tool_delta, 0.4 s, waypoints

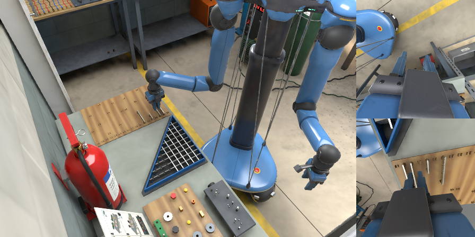R -140 1086 1018, 0 100 -1, -86 0 -51, 13. L 555 1077 546, 0 100 0, -10 0 -100, 46. Base. Camera 1154, -1 76 65, 100 2 0

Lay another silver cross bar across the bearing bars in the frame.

R456489517500499500500 L500500500
